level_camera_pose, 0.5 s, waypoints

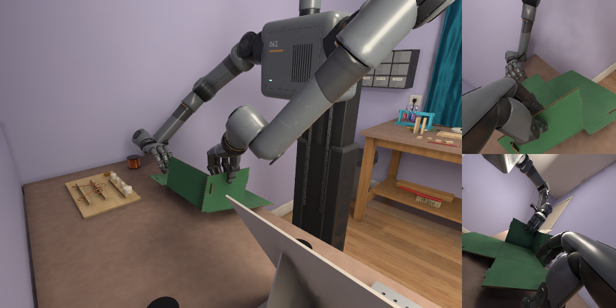R -246 374 904, 41 73 -54, 39 -68 -63, 70, tips 16 4 123, 27 89 125, 6 90 125, -16 90 121. L -17 307 667, 0 99 14, 58 12 -81, 0, tips 18 -39 122, 24 -53 124, 6 -52 124, -13 -50 120. Base. Camera 445, -1 34 94, 100 2 0
R439593476541573446539432437070t500500500i500500500m500500500r500500500 L496577417500599514558512419000t500500500i500500500m500500500r500500500 B500500500

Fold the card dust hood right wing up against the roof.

R439597472541574446539433437062t500504500i500497500m500497500r500496500 L496577417499599514558512419000t505468483i499518491m500508496r501504498
